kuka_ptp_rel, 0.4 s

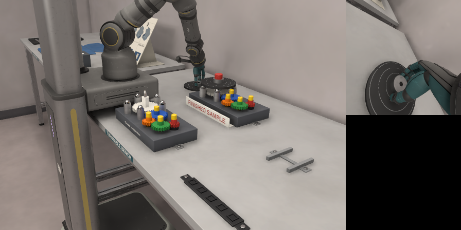R joints 51 45 47 124 34 -2 -90, 461 31 21, 0 0 -100, 82 57 0, 44, tips 13 6 105, 18 64 105, 3 62 106. Torso joints 576. Base. Camera -381 -1094 457, 48 78 -40, 85 -53 0

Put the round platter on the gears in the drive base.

GRIP(35.3)
SET_thumb({thumb_x 0.1, thumb_y 7.7, thumb_z -0.2})
SET_index({index_x 0.0, index_y -3.5, index_z 0.0})
SET_middle({middle_x 0.0, middle_y -0.3, middle_z -0.8})
